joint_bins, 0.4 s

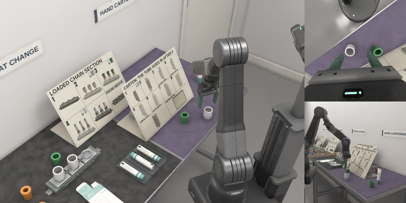R joints 99 34 93 0 53 -11, -79 -444 122, 1 0 -100, 100 3 1, 73. Torso joints 501. Base. Camera 669 663 1307, -28 -69 -67, -93 37 2

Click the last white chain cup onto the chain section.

136 142 121 128 121 120 169 128 128 128 128
